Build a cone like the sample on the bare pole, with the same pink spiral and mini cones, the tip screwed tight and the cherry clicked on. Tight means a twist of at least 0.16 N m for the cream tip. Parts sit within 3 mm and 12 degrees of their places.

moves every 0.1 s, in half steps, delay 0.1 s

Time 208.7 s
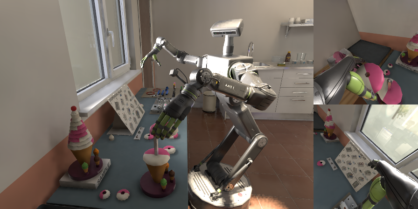C520 R487558624505598484404500471096t515474615i521619616m504620617r487620613l472616593e557549683 L506580404471594518560503580096t515506625i523386621m503391624r487396621l472401605e606562431

L502498499500498500500
hold
hold
hold
L503496500
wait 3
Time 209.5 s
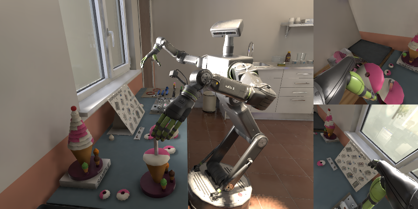C520 R487558624505598483404500471096t515474615i521619616m504620617r487620613l472616593e557549682 L506581403471594518560503580096t515506625i523386621m503391624r487396621l472401605e606562431

hold
hold
L501498504
hold
hold
L503496503
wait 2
L501496507
L496496514
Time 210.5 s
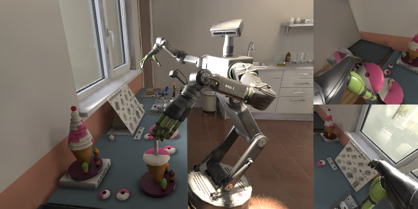C520 R487558624505598483404500471096t515474615i521619616m504620617r487620613l472616593e557549682 L506581403471594518560503580096t515506625i523386621m503391624r487396621l472401605e606562431

L489498527498502501500
L483496540498504501500
L479496551
L476496556498502501500
L480498548498504501500
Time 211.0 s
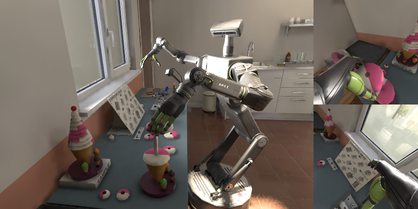C520 R487558624505598484404500471096t515474615i521619616m504620617r487620613l472616593e557549682 L501581413471594518561504579096t515506625i523386621m503391624r487396621l472401605e603563432

L485502535
L494506521
L499512511
L501516504
L501518502
